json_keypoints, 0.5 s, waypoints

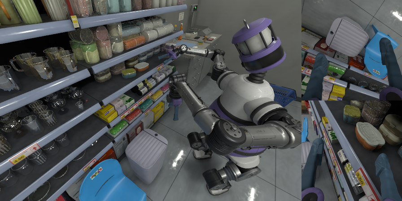R 398 -580 982, 92 22 -32, 23 -97 0, 100. L 444 -28 892, 0 0 -100, 0 100 0, 100. Camera 654 505 1436, -11 -77 -63, -99 14 -1
{"right": {"points": [287.4, -606.3, 1020.7, 383.9, -521.5, 982.1, 411.8, -638.2, 981.8]}, "left": {"points": [444.3, -28.2, 1012.2, 444.3, 31.8, 892.2, 444.4, -88.2, 892.2]}}

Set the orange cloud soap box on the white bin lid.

{"right": {"points": [361.8, -696.3, 979.6, 428.8, -590.4, 931.9, 487.2, -695.2, 932.0]}, "left": {"points": [444.5, -28.0, 1012.5, 444.5, 32.0, 892.5, 444.5, -88.0, 892.5]}}
